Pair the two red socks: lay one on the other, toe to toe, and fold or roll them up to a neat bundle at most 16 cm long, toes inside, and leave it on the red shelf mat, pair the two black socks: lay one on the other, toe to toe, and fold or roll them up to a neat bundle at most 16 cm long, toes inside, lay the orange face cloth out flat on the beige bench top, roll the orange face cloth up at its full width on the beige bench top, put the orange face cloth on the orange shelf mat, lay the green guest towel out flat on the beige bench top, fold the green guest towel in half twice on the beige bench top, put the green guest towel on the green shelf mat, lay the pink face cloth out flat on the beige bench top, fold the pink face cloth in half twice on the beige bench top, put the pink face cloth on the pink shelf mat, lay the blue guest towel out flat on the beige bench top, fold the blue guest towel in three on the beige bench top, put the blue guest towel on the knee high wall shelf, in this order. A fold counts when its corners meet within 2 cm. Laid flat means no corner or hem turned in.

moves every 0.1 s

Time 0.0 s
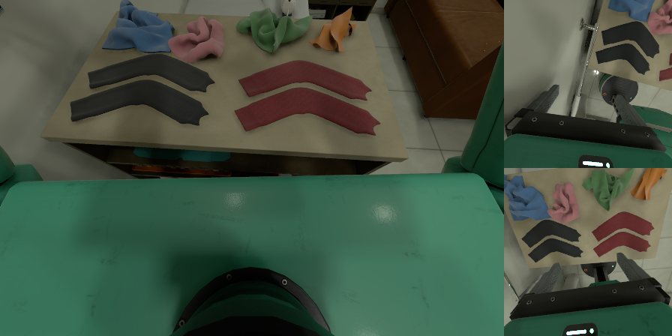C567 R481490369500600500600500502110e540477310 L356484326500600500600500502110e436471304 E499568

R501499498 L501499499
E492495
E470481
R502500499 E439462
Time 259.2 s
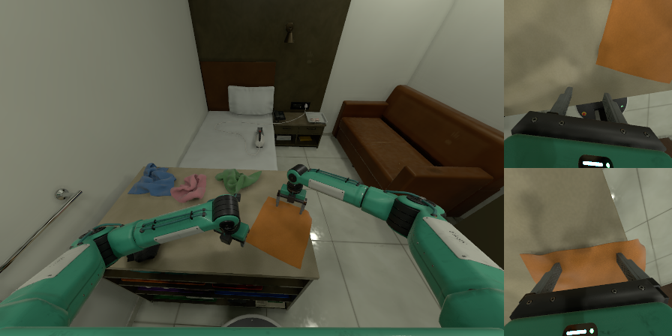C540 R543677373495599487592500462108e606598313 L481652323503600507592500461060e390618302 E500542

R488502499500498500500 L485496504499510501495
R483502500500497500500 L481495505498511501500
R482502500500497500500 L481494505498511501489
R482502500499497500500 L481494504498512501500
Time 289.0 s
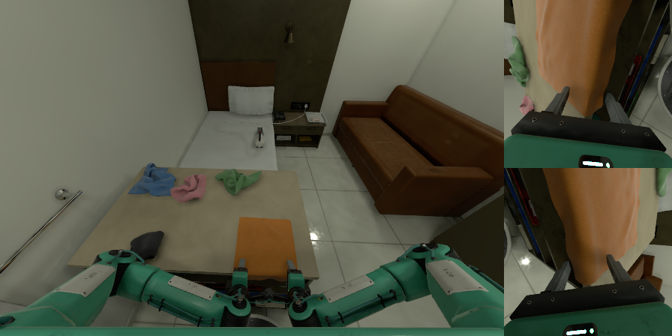C540 R533681305503571571503429571069e617618289 L488681307502571570496570429069e397632291 E500542

R500495499500500500493 L499495499500500500493
R500494497 L500494498
R500494497500500500494 L500494497501500500494
R499494495e498499503 L500494495
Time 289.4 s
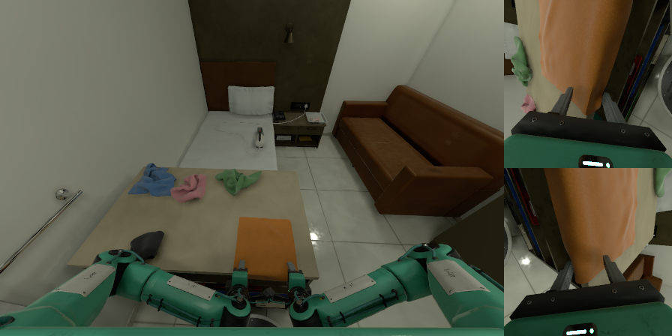C540 R533679305503571570503430571058e618618289 L488679306502571571496571429058e397632291 E500542

R499493492500500500494 L499494492500500500494
R499494491 L499494491e501499502
R500494491501500500495 L499494491500500500495
R499494493 L500494493
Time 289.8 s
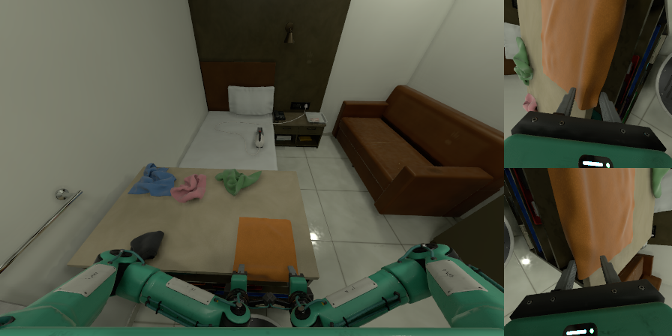C540 R533677302503571571503429571047e618618289 L487677303503571571496571429047e398632291 E500542

R499495494500500500495 L500495494500500500495
R499495495 L499495495
R500496496 L499496496
L500497497
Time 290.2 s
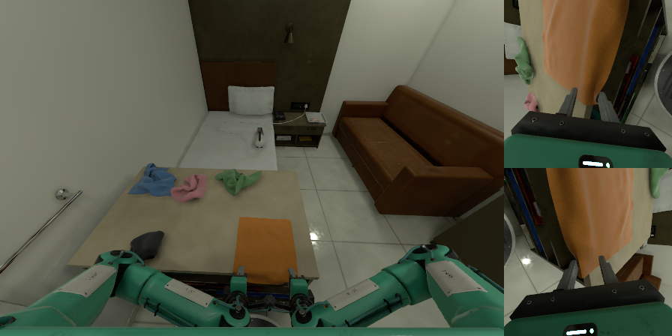C540 R532675300503571571503429571042e617619288 L487675301502571571496571429042e398632291 E500542

hold
R500499499
hold
hold
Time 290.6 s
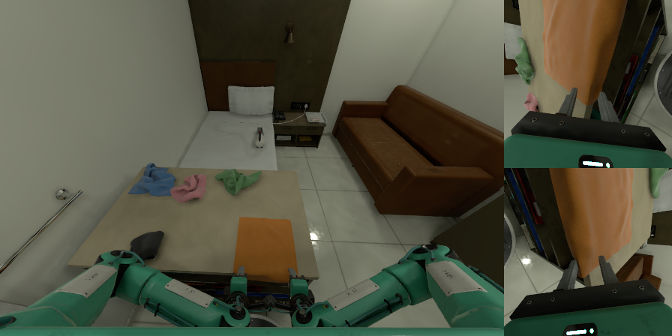C540 R533675300503571571503429571042e618619288 L487675301502571571496571429042e398632291 E500542

hold
hold
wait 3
R499499498 L499499498
R499497493 L499497493
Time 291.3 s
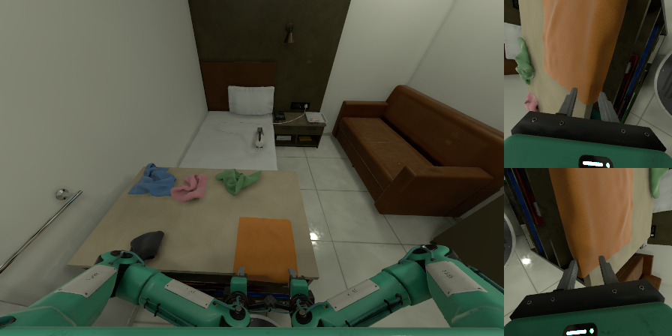C540 R532675299503571571503429571042e617619288 L487675301502571570496571429042e398632291 E500542

R499494490500500500478 L500494490500500500478
R500485498 L500485498
R501478510500500500483e503489510 L500478511500500500477
R501485523e504485513 L500486523
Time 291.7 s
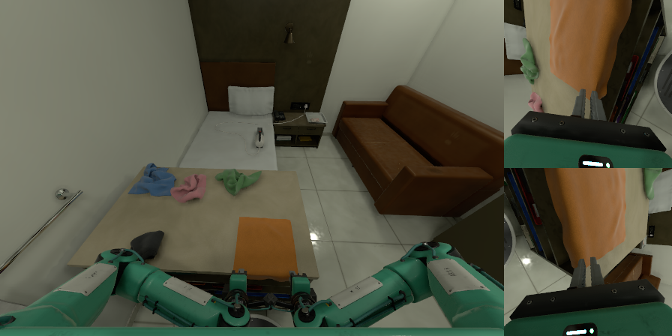C540 R533668301503571571503429571011e618617290 L487668303503571570496570429011e398632292 E500542

R501498532500500500489e505485510 L500498531501500500489
R501504535e505486508 L501504534
R501505534e503487508 L501505533
R501509531e501490507 L501509531
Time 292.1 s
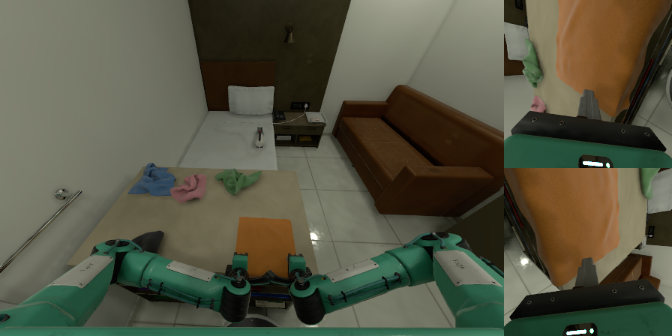C540 R533670316503571571503429571000e620611293 L488670317502571571496571430000e396627296 E500542

R501512527e500493506 L501512527
R501511515e499497503 L500511516
R500507504 L500507504
R500505498 L500505499
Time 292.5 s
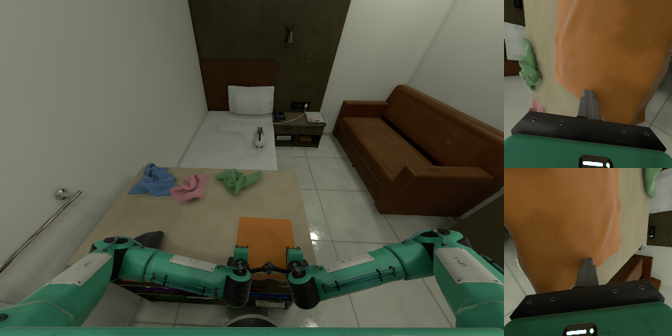C540 R534674321503571570503429571000e620609294 L488674323502571571496571430000e396625297 E500542

R499505498 L500505499
R500503503 L500503502
R500503506 L500503506
R500503510 L500503510
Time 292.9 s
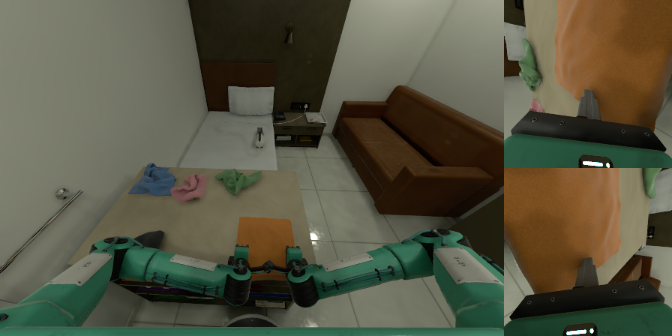C540 R534675324503570571503429570000e620610295 L489675325503570571496571430000e396626298 E500542

R501503511 L500503511499500500500
R501503511 L500503510
R501503510 L499503510e500495505
R501503509 L499503510e500494505
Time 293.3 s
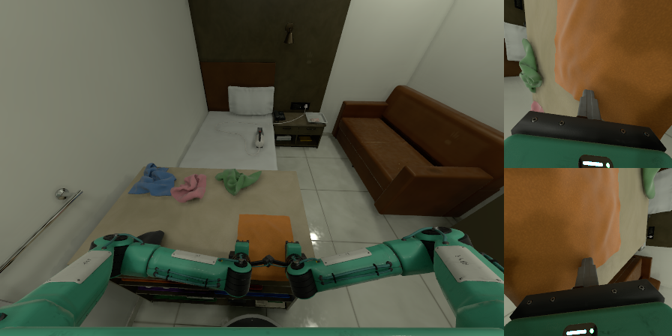C540 R534675328503570571503429570000e620609296 L489675329503570571496571430000e396624300 E500542

R501503509 L499503509
L500503505
R501503502
L499503501
hold
L499503500
